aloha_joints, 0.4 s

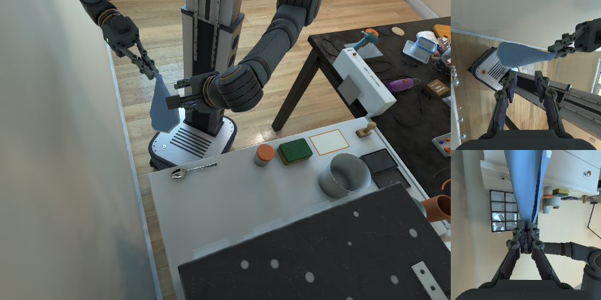R joints -39 -6 110 71 -68 -103, 280 7 980, 32 89 -33, -94 34 0, 3. L joints -12 13 107 57 -105 157, 305 120 978, -25 -66 -71, -47 -56 68, 35. Torso joints 912. Camera 655 334 1450, -48 -10 -87, -42 90 13
[-0.214, 0.230, 1.869, 0.994, -1.832, 2.745, 0.33, -0.674, -0.099, 1.928, 1.246, -1.182, -1.790, 0.03, 0.912]

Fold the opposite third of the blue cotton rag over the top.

[-0.214, 0.230, 1.870, 0.994, -1.832, 2.745, 0.33, -0.674, -0.098, 1.928, 1.247, -1.182, -1.790, 0.04, 0.912]
